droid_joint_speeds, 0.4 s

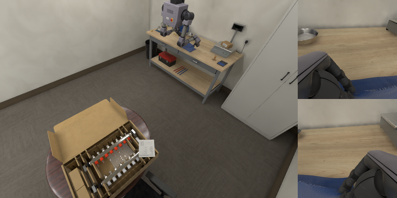R joints -12 -2 109 25 -60 18, 421 -154 257, 2 62 -79, 98 -17 -11, 0, tips 12 38 125, 21 50 125, 5 45 63, -12 43 57, -28 40 51. L joints -8 -3 106 28 -64 13, 434 139 259, -5 -62 -79, -99 -7 12, 0, tips 12 -40 125, 21 -52 126, 5 -44 63, -12 -43 56, -28 -40 51. Torso joints 697. Base. Camera -1493 -1449 1338, 39 53 -75, 81 -59 1

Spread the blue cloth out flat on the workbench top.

[0.39, 0.05, -0.59, 0.05, -0.02, 0.04, 1.00, 0.001, 0.002, 0.000, -0.001, -0.002, 0.000, 0.000, 0.000, 0.000, 0.000, 0.000, 0.000, 0.000, 0.000, 0.000, 0.38, 0.02, -0.63, 0.00, 0.05, 0.03, 1.00, 0.000, -0.014, -0.006, -0.002, 0.012, -0.007, 0.000, -0.002, 0.000, 0.000, 0.000, 0.000, 0.000, 0.000, -0.003, 0.000, 0.000, 0.000, 0.000]
